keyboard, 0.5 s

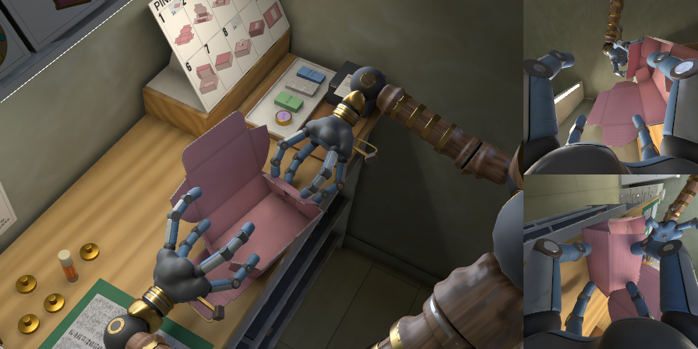R 122 1109 901, -55 56 -62, -79 -59 18, 100, tips 0 -60 179, 60 0 178, 0 60 179, -59 0 179. L -39 1041 727, 62 -15 77, 63 69 -36, 168, tips 0 94 179, 94 0 179, 0 -93 179, -89 -4 179. Base. Camera 1983, 3 77 64, 100 -4 0

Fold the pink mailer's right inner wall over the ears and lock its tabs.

L> d9 f6 w4 k3 e2 j4 x18 thumb 0 -8 0 index -9 0 0 middle 0 8 0 ring 7 0 0
